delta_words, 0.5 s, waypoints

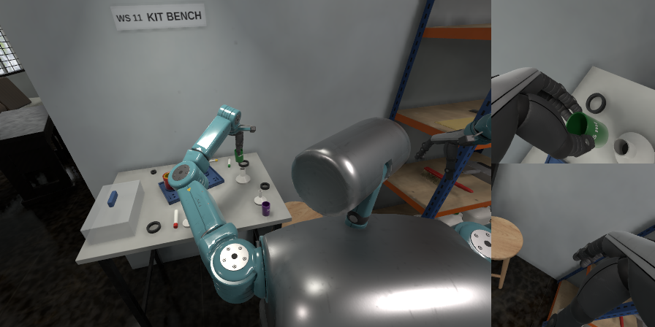R 570 393 573, 0 100 0, -7 0 100, 96, tips 15 -12 123, 21 106 124, 4 106 125. L -47 466 855, 0 100 0, -7 0 -100, 32, tips 15 -21 125, 21 -67 125, 3 -68 126. Base. Camera 616, -2 53 85, 100 4 0

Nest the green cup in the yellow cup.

R right 0 L left 198 down 1 near 46 ccw 15 close 15t500491499i500506498m501503499 B500500500
